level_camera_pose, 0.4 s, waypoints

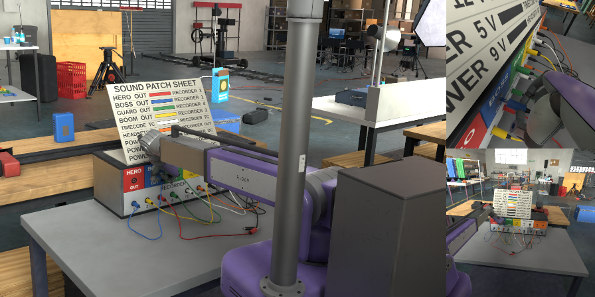R -206 622 1671, -35 90 26, 78 13 62, 0, tips 17 36 104, 19 59 104, 7 32 70, -8 29 64, -17 31 57. Base. Camera 751, 1 28 96, 100 -4 0
R449656668465590526578513562000t500500500i500500500m500500500r500500500l500500500 B500500500

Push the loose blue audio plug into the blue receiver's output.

R447655670465590526578513562000t503518487i504482487m500500499r500500499l501501500
